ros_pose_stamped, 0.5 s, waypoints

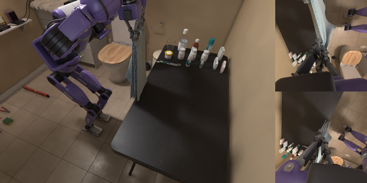R 534 -89 464, 14 2 -99, -97 -20 -15, 3. L 502 73 464, 13 2 -99, -97 -20 -13, 0. Camera 811 -735 833, -26 64 -72, 93 38 0
right_pose: {position: {x: 0.5338, y: -0.0889, z: 0.4637}, orientation: {x: -0.772, y: 0.632, z: -0.048, w: 0.056}}
right_gripper: {position: 0.0029}
left_pose: {position: {x: 0.5022, y: 0.0735, z: 0.4643}, orientation: {x: -0.773, y: 0.631, z: -0.041, w: 0.049}}
left_gripper: {position: 0.0000}

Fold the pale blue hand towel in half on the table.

right_pose: {position: {x: 0.4866, y: -0.0843, z: 0.4776}, orientation: {x: -0.706, y: 0.705, z: -0.053, w: 0.050}}
right_gripper: {position: 0.0000}
left_pose: {position: {x: 0.4891, y: 0.0849, z: 0.4784}, orientation: {x: -0.708, y: 0.703, z: -0.046, w: 0.048}}
